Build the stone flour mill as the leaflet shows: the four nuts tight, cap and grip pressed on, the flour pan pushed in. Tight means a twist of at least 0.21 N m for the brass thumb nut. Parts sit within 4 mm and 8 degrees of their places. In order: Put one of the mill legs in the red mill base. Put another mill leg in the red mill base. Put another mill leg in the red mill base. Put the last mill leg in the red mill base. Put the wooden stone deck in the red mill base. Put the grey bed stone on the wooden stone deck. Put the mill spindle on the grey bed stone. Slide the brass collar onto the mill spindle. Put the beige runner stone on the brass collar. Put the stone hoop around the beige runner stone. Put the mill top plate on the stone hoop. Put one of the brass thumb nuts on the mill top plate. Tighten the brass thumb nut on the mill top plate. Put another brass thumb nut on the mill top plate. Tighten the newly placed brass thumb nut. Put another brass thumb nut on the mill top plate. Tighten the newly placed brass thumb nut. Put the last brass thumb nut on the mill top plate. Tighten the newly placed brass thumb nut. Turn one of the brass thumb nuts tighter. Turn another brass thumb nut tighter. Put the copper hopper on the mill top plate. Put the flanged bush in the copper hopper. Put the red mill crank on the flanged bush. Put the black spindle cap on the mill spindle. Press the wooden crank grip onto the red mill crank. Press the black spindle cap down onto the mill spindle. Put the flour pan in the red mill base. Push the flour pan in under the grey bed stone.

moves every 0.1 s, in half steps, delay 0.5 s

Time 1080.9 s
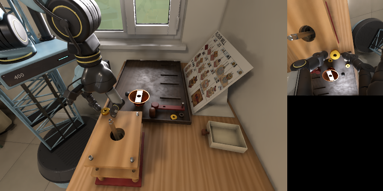C540 R460580330500600501409500541040t500467676i530625657m500531678r470625657e375433341

hold
Rt500505500m500496500
Rt500505500m500496500
Rt500504500m500496500
Rt500501500m500496500
Rt500501500m500499500
Rt500504499i500497503m500495498r500497503
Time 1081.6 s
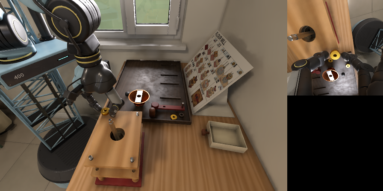C540 R460580329500600501409500541033t500471676i530625657m500527678r470625657e375433341

Rt500507498i500493506m500490497r500493506
Ri500493506
Rt500507498i500492506m500490497r500492506
Ri500492506r500492506
Ri500492506r500492506
Ri500492505r500492505
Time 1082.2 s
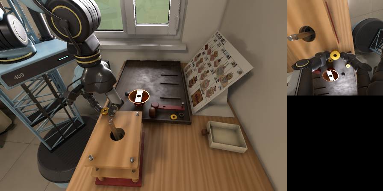C540 R460580329500600501409500541027t500474676i530624657m500524678r470624657e375433341

Ri500492505r500492505
Ri500492505r500492505
Ri500492505r500492505
Ri500492504r500493504
R500500500500502500500
